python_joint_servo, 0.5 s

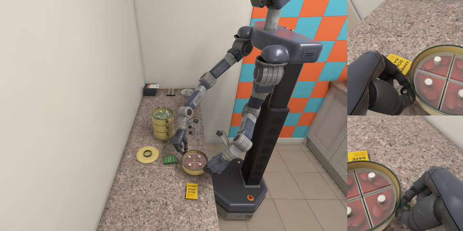R joints -27 54 -62 30 74 -32 2, 461 281 79, -30 30 -91, 71 71 0, 0, tips 15 36 124, 16 55 126, 6 45 63, -10 43 56, -22 42 51. L joints 86 -16 -22 104 30 -63 -21, 346 392 80, 30 -30 -90, -71 -70 0, 0, tips 17 -37 124, 17 -56 125, 6 -45 62, -10 -43 56, -22 -42 51. Torso joints 710. Base. Camera 474 1012 872, 4 -81 -58, -100 -3 -3
right.servo_j([-0.473, 0.935, -1.081, 0.532, 1.286, -0.553, 0.036])
right.gripper.move(0.000)
right.move_thumb(0.015, 0.036, 0.124)
right.move_index(0.016, 0.055, 0.126)
right.move_middle(0.006, 0.045, 0.063)
right.move_ring(-0.010, 0.043, 0.056)
right.move_little(-0.022, 0.042, 0.051)
left.servo_j([1.509, -0.282, -0.388, 1.815, 0.532, -1.091, -0.368])
left.gripper.move(0.000)
left.move_thumb(0.017, -0.037, 0.124)
left.move_index(0.017, -0.056, 0.125)
left.move_middle(0.006, -0.045, 0.062)
left.move_ring(-0.010, -0.043, 0.056)
left.move_little(-0.022, -0.042, 0.051)
torso.move(0.710)
base.move(0.000, 0.000, 0.000)

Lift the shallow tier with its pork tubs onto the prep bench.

right.servo_j([-0.545, 0.927, -1.004, 0.393, 1.383, -0.512, -0.131])
right.move_thumb(0.015, 0.051, 0.118)
right.move_index(0.019, 0.039, 0.119)
right.move_middle(0.006, 0.045, 0.062)
right.move_ring(-0.011, 0.043, 0.056)
right.move_little(-0.021, 0.041, 0.051)
left.servo_j([1.501, -0.279, -0.373, 1.732, 0.565, -1.018, -0.425])
left.move_thumb(0.017, -0.052, 0.118)
left.move_index(0.019, -0.041, 0.119)
left.move_middle(0.006, -0.045, 0.063)
left.move_ring(-0.011, -0.043, 0.055)
